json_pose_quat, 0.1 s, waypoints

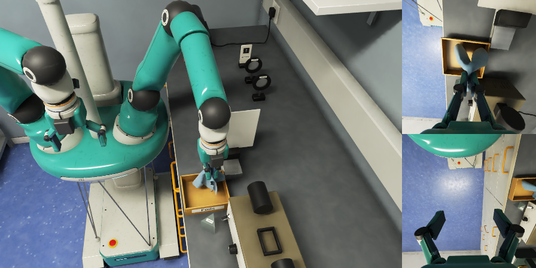R 368 51 269, 0 0 -100, 0 100 0, 96. L 402 373 130, 0 0 -100, -7 100 0, 6. Camera 872 263 823, -66 11 -74, 16 99 1
{"right": {"position": [0.368, 0.051, 0.269], "rotation": [0.000, 0.000, -1.000, 0.000], "gripper": 0.096}, "left": {"position": [0.402, 0.373, 0.130], "rotation": [0.001, -0.037, 0.999, -0.001], "gripper": 0.006}}

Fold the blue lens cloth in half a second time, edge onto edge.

{"left": {"position": [0.402, 0.372, 0.136], "gripper": 0.005}}
